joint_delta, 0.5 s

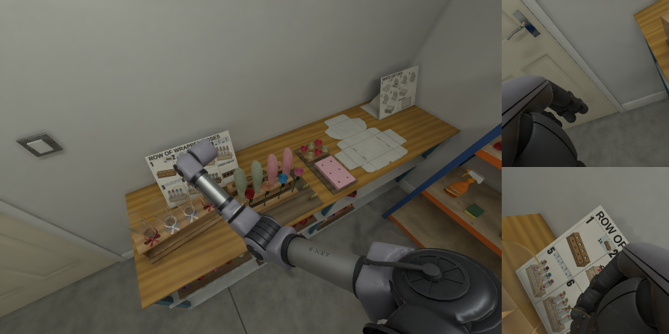R joints 42 -3 68 -1 -75 -5, 687 -239 293, -5 -3 -100, 99 10 -5, 0, tips 15 40 124, 21 51 125, 5 49 125, -12 43 56, -28 40 51. L joints 0 22 116 18 -78 10, 476 359 253, 0 0 -100, -100 0 0, 96, tips 15 12 123, 26 -105 124, 5 -106 125, -16 -106 122, -40 -102 103. Torso joints 597. Base. Head -48 52. Camera 210 -56 944, 41 -46 -79, -74 -67 0

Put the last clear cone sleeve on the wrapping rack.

R494501486500520500500t501510496i500494498m500496498r500500500l500500500 B500500500
